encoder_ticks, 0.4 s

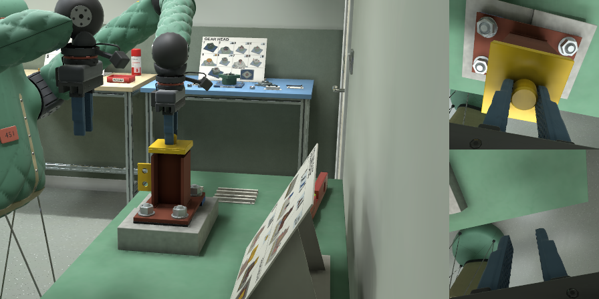R joints 125 71 -99 103 -73 111 26, 658 -520 334, 0 0 -100, 14 -99 0, 28. L joints 127 9 -112 94 -53 75 80, 697 -169 239, 0 0 -100, 14 -99 0, 27. Torso joints 551. Camera 1267 -1611 602, -28 93 -24, 96 29 2
3473,2857,926,3217,1214,3314,2340,28,3497,2151,771,3112,1439,2903,2961,27,551

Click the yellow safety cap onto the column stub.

3474,2857,926,3217,1214,3314,2340,28,3494,2150,770,3114,1437,2899,2964,1,551
